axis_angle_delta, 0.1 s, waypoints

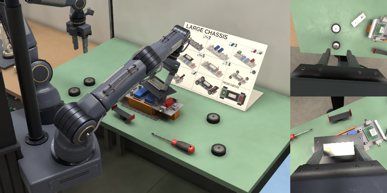R 524 17 132, -50 -3 -87, -5 100 0, 91. L 310 330 218, 0 0 -100, 37 -93 0, 48. Base. Camera -327 -1349 1101, 42 73 -54, 86 -51 -1

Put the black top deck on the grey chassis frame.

right position: -2.5 3.7 -1.4; rotation: 0.01 0.02 1.00 14.7; gripper: 8.2
left position: 0.0 0.0 0.0
base: 0.0 0.0 0.0
